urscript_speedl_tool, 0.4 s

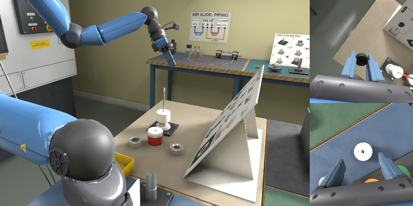R -11 355 161, 33 89 -33, -71 0 -70, 80. L 79 217 1015, 47 88 0, 0 0 -100, 27. Base. Camera 1296, 1 38 93, 100 -1 0

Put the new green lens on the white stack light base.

speedl(in_tool([-0.001, 0.008, 0.066, -0.01, -0.02, 0.03]), a=5) # right
rq_move(37) # right
speedl(in_tool([0.000, 0.000, 0.000, 0.00, 0.00, 0.00]), a=5) # left
rq_move(254) # left
set_base([0.000, 0.000, 0.000])
